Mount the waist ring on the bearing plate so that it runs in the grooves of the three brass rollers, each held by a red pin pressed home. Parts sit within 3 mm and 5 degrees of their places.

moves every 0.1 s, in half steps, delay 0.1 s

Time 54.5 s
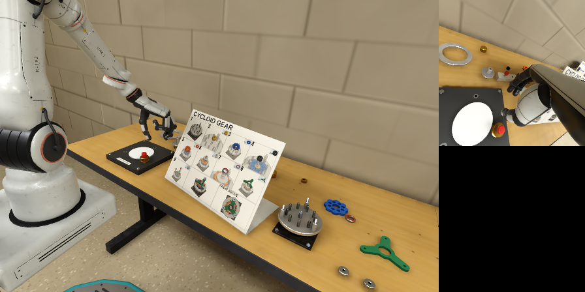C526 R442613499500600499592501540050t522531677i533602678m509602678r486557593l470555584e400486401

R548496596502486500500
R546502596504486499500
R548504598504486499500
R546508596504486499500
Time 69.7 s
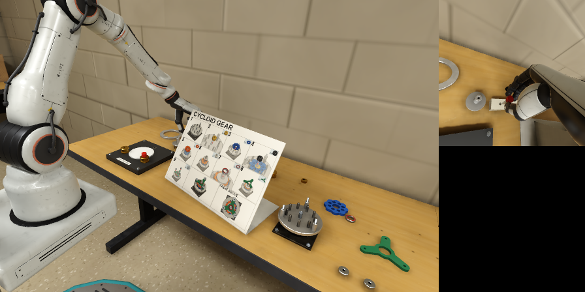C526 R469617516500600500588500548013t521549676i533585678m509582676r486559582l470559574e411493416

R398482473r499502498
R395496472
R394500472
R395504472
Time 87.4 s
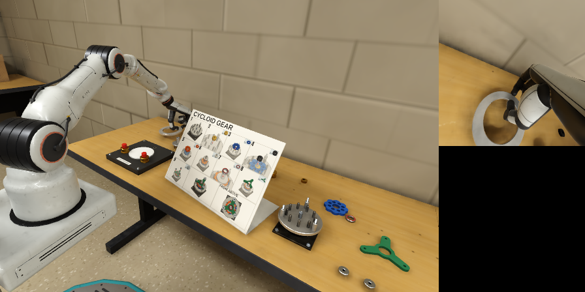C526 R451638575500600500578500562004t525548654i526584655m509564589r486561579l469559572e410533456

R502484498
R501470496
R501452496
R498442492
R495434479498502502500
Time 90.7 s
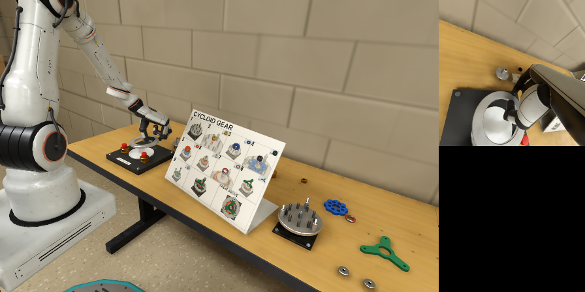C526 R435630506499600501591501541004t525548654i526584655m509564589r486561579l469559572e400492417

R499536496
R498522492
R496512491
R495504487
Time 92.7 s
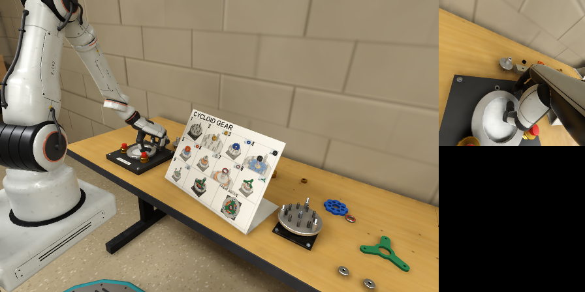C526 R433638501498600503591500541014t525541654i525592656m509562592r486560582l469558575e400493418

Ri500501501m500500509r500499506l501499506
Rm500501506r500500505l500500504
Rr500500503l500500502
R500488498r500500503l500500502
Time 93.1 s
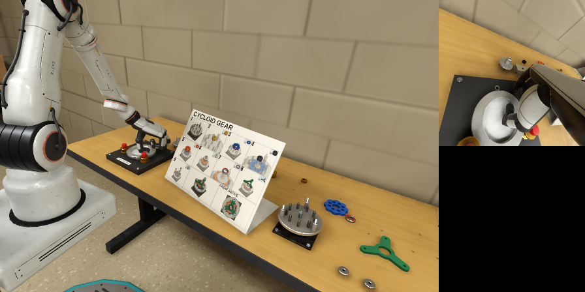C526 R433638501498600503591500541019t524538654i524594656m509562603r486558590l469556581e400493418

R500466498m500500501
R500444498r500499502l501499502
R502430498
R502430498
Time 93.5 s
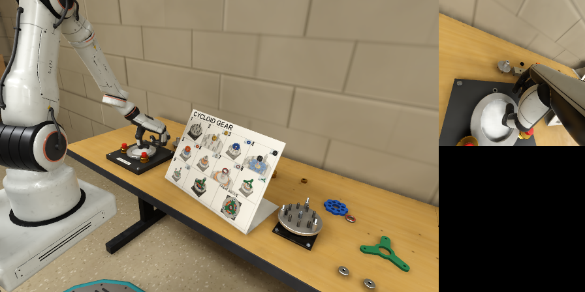C526 R432630501499600503591500541019t524538654i524594657m509562605r486557593l470556584e399489410

R502440498
R500462498
R500484500
hold
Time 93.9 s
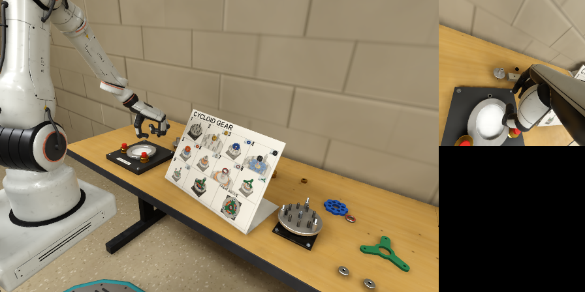C526 R433619501499600503591500541019t524538654i524594657m509562605r486557594l470555585e398487404

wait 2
R502498498
hold
Rt500497506i499505506m499500506
Rt500483518i499522519m498503528
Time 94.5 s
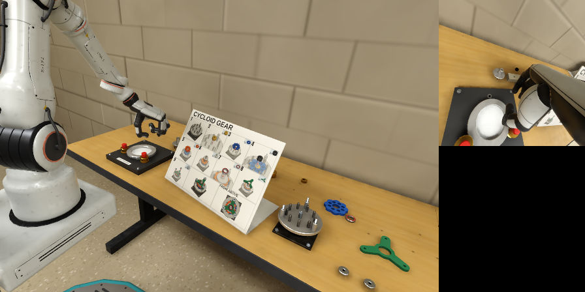C526 R433619501498600503591500541020t524538656i524596659m509562607r486557594l470555585e398487404

Rt499463522i502540521m497532559
Rt498455513i509542511m498577562
Rt498467503i508527501m500572538
Ri507509499m503542510
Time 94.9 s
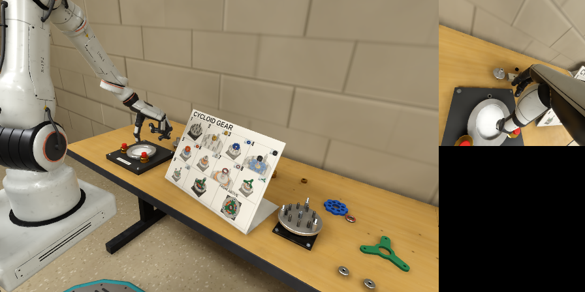C526 R433619501498600503591500541125t523490677i531645678m506629678r486557594l470555585e398487404

Rt499494499i503504499m503520500
hold
hold
hold
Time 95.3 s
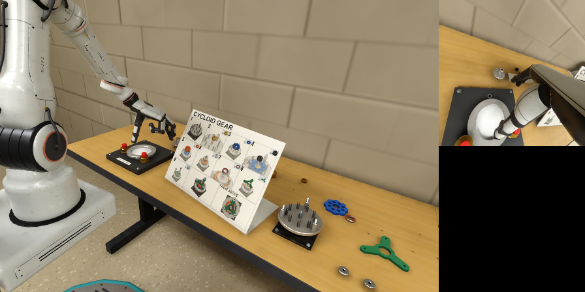C526 R433619501498600503591500541137t522485675i534649677m509648678r486557594l470555585e398487404

R520482506500504500500t500506502i500498501m500498500
R543470517500508500500t500512501i500492501m500493500
R572476529500512500500t500515501i500488501m500489500
R594490535500514500500t499511500i500488500m500489500
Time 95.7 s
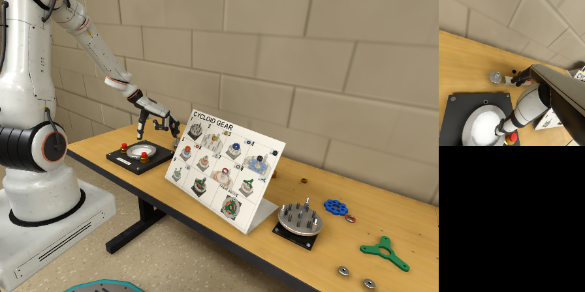C526 R441615505499600503593500536122t522497677i533639678m509641678r486557594l470555585e401487406

R606500534500516498500t499510500i500490500m500489500
R609506529500516498500t500511500i500489500m500488500
R610508523500518498500t500511500i500489500m500488500
R612506516502518498500t500510500i500490500m500488500
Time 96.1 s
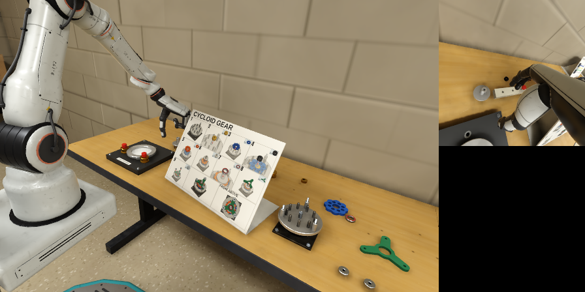C526 R464616511498600501597502524094t521511677i533625678m509626678r486557594l470555585e409493417

R612506506501518496500t500509500i500489500m500488500
R610504496501518496500t500508500i500489500m500488500
R612502488501518496500t500509500i500489500m500488500
R610502480502518498500t500509500i500488500m500488500
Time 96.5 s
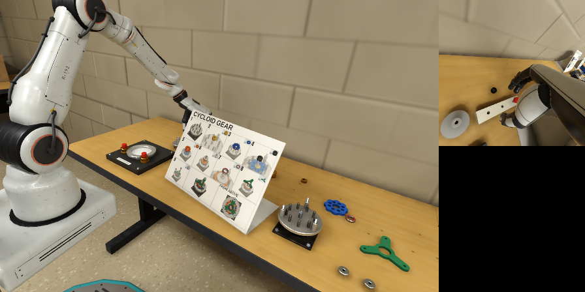C526 R486617512499600501599501513071t521520677i533612678m509612678r486557594l470555585e416497422

R607504472500518498500t500509500i500494500m500495500
R607504466499518496500t500503500i500495500m500496500
R608506460499520496500t500503500
R601506455499518496500t500504499i500496499m500496499r500500499l500500499
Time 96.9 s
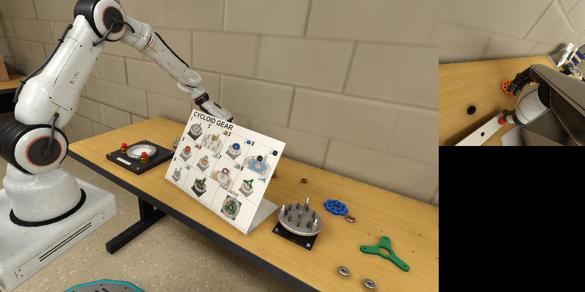C526 R512619504499600500600501497053t521529677i533602678m509603678r486557594l470555585e429504425

R600508451499518496500t500502500i500499500m500499500r500500501l501500500
R599510449502518498500i500501500r500500501l500500501
R597512446502518498500m500501500l500500501
R598510443500518498500
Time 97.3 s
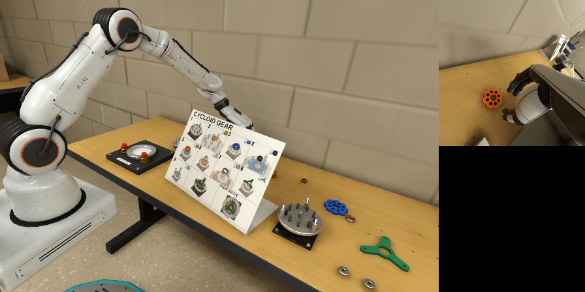C526 R531621494499600501599501486050t521531677i533602678m509602678r486557594l470555585e436508425

R596510444499518496500
R596512442499518496500r500500499
R592514443500518498500
R590512443500516498500
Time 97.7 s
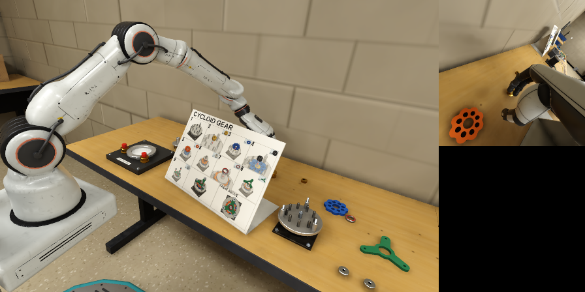C526 R554624480499600500596501471050t521531677i533602678m509602678r486557594l470555585e450518423

R572510453500514498500
R552506466499510496500
R527502484499506496500
hold
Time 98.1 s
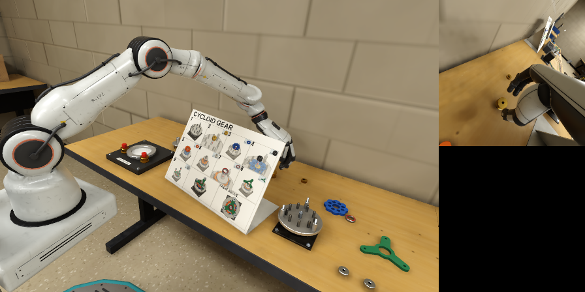C526 R566626472499600500593501464050t521531677i533602678m509602678r486557594l470555585e457524422

R498498500
hold
hold
hold
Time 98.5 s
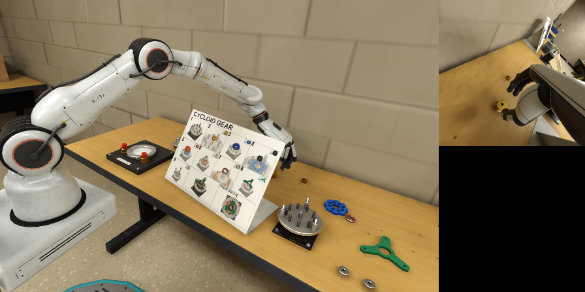C526 R567626472500600500593500463050t521531677i533602678m509602678r486557594l470555585e457524422

R496496501
R494496501
hold
hold
hold
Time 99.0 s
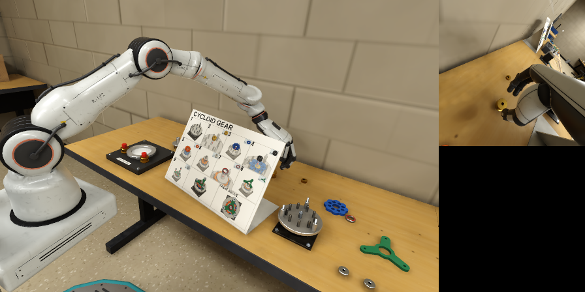C526 R566626473500600500593500463050t521531677i533602678m509602678r486557594l470555585e456524423

R498516500t500502500i500498500m500499500
R498534502
R497544503
R498540500
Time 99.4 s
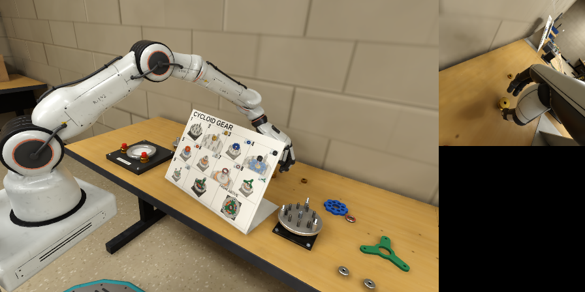C526 R566633473500600500593500463047t521532677i533601678m509601678r486557594l470555585e457527424

R498532498
R498524498
R498512498
hold
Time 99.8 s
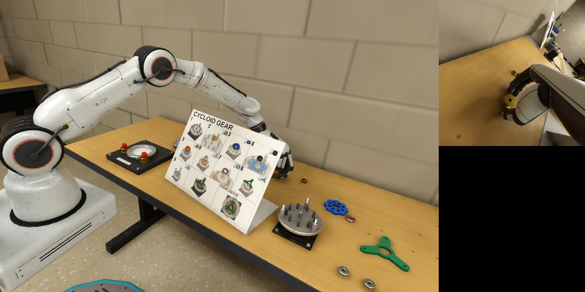C526 R566638473500600500593500463047t521533677i533600678m509601678r486557594l470555585e458529425

hold
hold
Rt500504500i500497500m500498500
Rt500506500i500495500m500495500
Rt500506500i500495500
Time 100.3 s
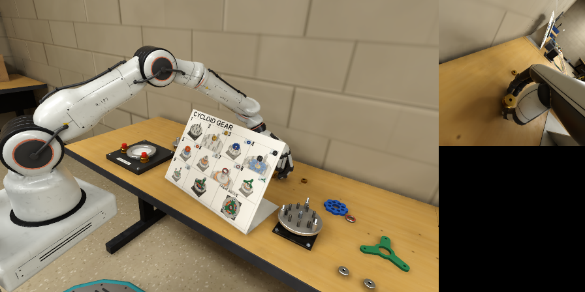C526 R566638473500600500593500463041t522536677i533598678m509599678r486557594l470555585e459530425

Rt500505500i500495500m500495500
Rt500505500i500495500m500495500
Rt500500499i500495500m500495500
Ri500495500m500495500
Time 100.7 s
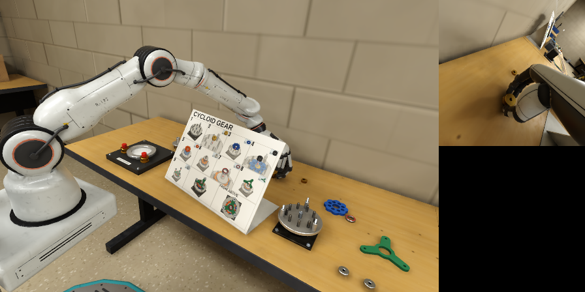C526 R566638473500600500593500463031t522540677i533592678m509593678r486557594l470555585e459530425

Ri500499500m500495500
Ri500501500m500495500
Ri500498500m500500499
Rt500505499i500496499m500499499r500500499l501500498
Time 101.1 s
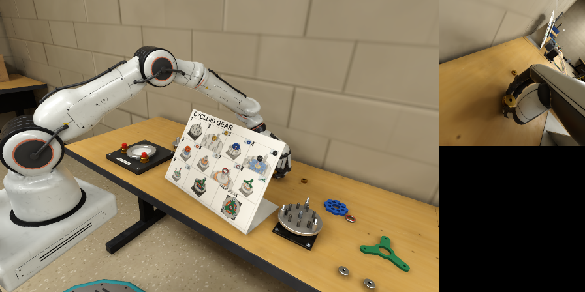C526 R566638473500600500593500463031t522538676i534591678m509588678r486557594l470555585e459530425

Rr500500496l501500496
Rt500504500m500499500r500500496
Rt500504500m500499500r500500496l501500496
R498492500t500505499i499497499m500498499r500500496l501501496
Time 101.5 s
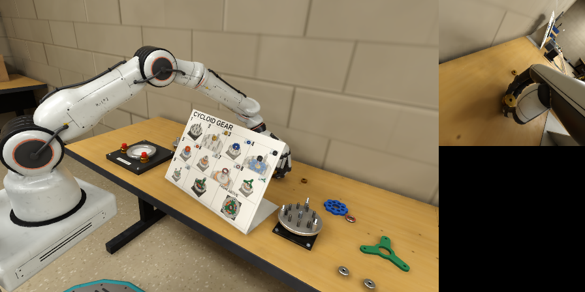C526 R566638473500600500593500463029t521539676i534589678m509589678r486557590l470555581e459530425

R496474501t501506499r500500496
R487452505t501507498i499496499m500496499r500501496l500501497
R462442521r500501497l500501497
R432444537t501507498i500495499r499501497l500501497
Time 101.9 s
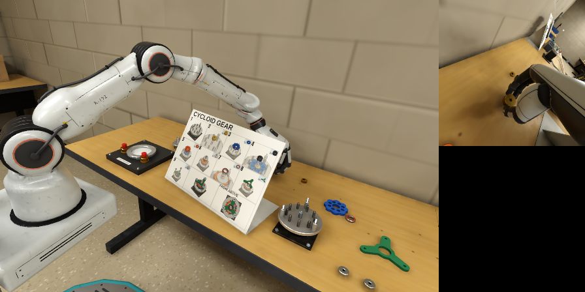C526 R563631476500600500593500463027t521540676i533589678m509588678r486557584l470557576e455524424

R414456546t501508499r499501497l500501497
R406466549l500501498
R406476547i499495499r500502498l500501498
R406480547t501508498m500496498r500502498l500501499
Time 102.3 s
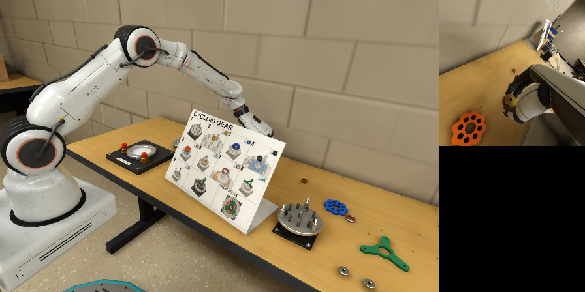C526 R546624485501600500593499463027t521540677i534588678m509588678r486558581l469558574e447517426

R404480546l500501499
R402480546r499502499
R401482544
R401486542
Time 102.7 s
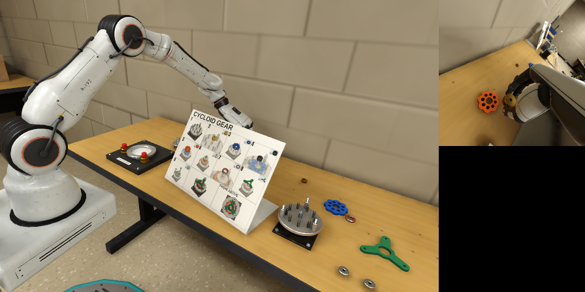C526 R523619497501600500593499463027t521540676i534588678m509588678r485561580l469559572e434510429

R400486540
R400488537
R397488535
R394492532
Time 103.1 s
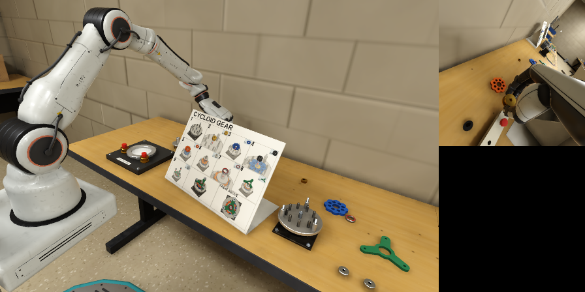C526 R502617506501600500593499463026t521540676i534588678m509588678r485561580l469559572e425507431

R395494527
R395498523
R396502519
R393506515
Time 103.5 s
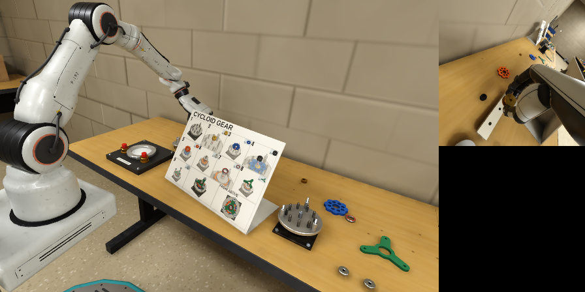C526 R479617511501600500593499463026t521540676i534588678m509588678r485561580l469559572e415505433

R394508513
R396510511
R393510509
R393512507
